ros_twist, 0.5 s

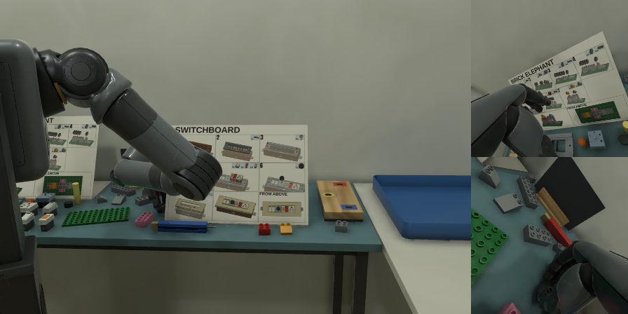R 425 -422 782, -9 -18 -98, 92 -40 -1, 20, tips 18 31 122, 25 63 123, 6 71 124, -13 40 64. L 603 -59 1044, 0 0 -100, -100 0 0, 96, tips 17 13 122, 29 -106 123, 6 -107 125, -18 -107 121. Base. Camera -830 -177 1286, 89 -36 -27, -38 -92 -3

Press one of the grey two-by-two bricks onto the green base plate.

right_twist: {linear: {x: 0.000, y: 0.001, z: 0.018}, angular: {x: 0.00, y: 0.00, z: 0.00}}
right_gripper: {position: 0.005}
right_thumb: {thumb_x: -0.007, thumb_y: -0.038, thumb_z: 0.019}
right_index: {index_x: 0.001, index_y: 0.020, index_z: 0.009}
right_middle: {middle_x: 0.000, middle_y: 0.014, middle_z: 0.008}
right_ring: {ring_x: 0.000, ring_y: 0.000, ring_z: -0.009}
left_twist: {linear: {x: 0.000, y: 0.000, z: 0.000}, angular: {x: 0.00, y: 0.00, z: 0.00}}
left_gripper: {position: 0.096}
left_thumb: {thumb_x: 0.000, thumb_y: 0.000, thumb_z: 0.000}
left_index: {index_x: 0.000, index_y: 0.000, index_z: 0.000}
left_middle: {middle_x: 0.000, middle_y: 0.000, middle_z: 0.000}
left_ring: {ring_x: 0.000, ring_y: 0.000, ring_z: 0.000}
cmd_vel: {linear: {x: 0.000, y: 0.000}, angular: {z: 0.000}}
